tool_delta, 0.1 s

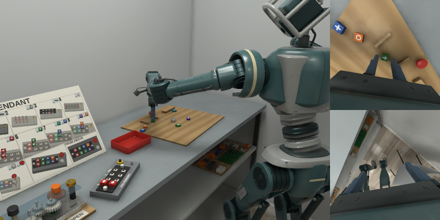R 662 344 1420, 0 100 0, 98 0 18, 110. L -62 509 1377, -1 100 -1, -5 0 100, 35. Base. Camera 549, 0 33 95, 100 0 0

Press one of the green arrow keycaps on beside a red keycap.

L500500504500500503500 B500500500
